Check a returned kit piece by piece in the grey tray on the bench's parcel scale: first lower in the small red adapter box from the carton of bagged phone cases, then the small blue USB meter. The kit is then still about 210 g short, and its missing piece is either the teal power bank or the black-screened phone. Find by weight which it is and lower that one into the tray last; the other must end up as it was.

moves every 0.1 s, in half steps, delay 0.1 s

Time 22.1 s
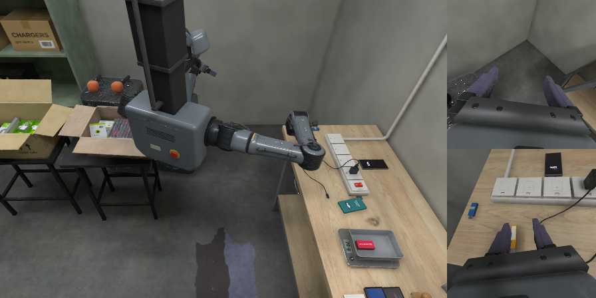C545 R640761528573565521530498405046e600700445 L489731661556564552568500426094e452744557

R499506611502514496500e495540642
R500506613501514497500e487520640
R501506610501512497500e476510631
R502504604501512497500e470508618
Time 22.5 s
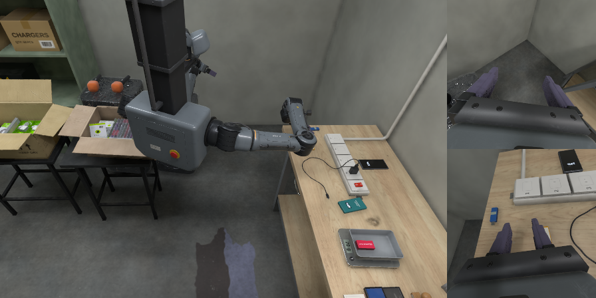C545 R639762553576563515519500402043e600709475 L488731661556564552568500426094e452745557

R500506591501510497500e463504604
R500504569501508497500
R501502545501506497500
R502502521
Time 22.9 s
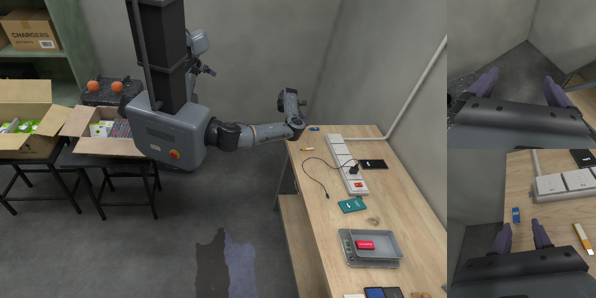C545 R639763577578562508510500401043e592710498 L488731661556564552568500426094e452745557

R502502506
hold
R502500499
R504502499
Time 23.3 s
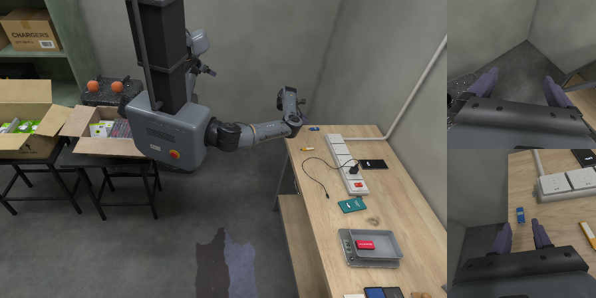C545 R639764580579561507509500400043e591710501 L488731661556564552568500426094e452745557

R518512502
R534522504500498500497
R545526506
R552530509
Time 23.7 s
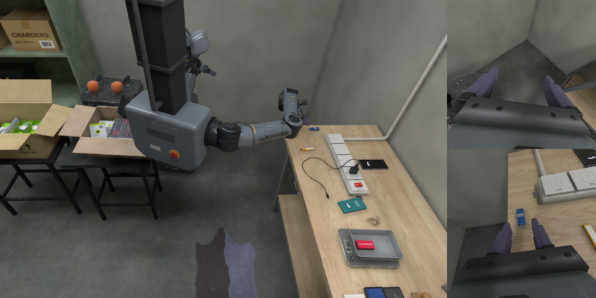C545 R643766580579561507509500400043e591710501 L488731661556564552568500426094e452745557

R553532511500498500500
R552532509
R543534507502498499497
R533536507
